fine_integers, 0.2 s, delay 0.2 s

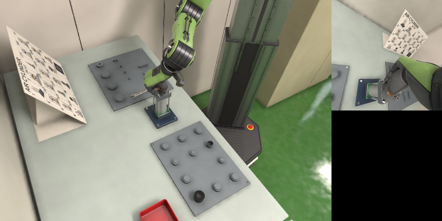R 407 -412 161, -21 17 -96, 1 -98 -18, 0, tips 15 37 124, 16 58 125, 7 45 62, -10 43 56. Base. Camera 1085 -335 881, -64 -5 -77, -11 99 3
40748,-41154,16077,-29471,-422,3164,0,1524,3702,12407,1592,5765,12500,671,4496,6227,-1047,4341,5565,0,0,0

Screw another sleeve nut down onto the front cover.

40739,-41126,16071,-29309,1473,3057,0,1512,3753,12437,1626,5765,12541,669,4496,6214,-1045,4345,5557,-5,0,1
